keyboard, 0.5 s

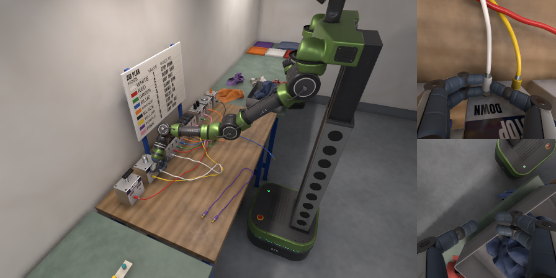R 651 866 1683, 9 98 -15, -86 0 -51, 27, tips 0 -22 129, 12 21 131, -12 21 130. L -291 932 900, -7 99 -12, -45 -14 -88, 8, tips 0 13 128, 12 -12 129, -12 -12 130. Base. Camera 969, -2 62 78, 100 3 0

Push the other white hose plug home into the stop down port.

L> d11 f1 s5 q1 z7 thumb 0 10 4 index 0 -8 3 middle 0 -8 3
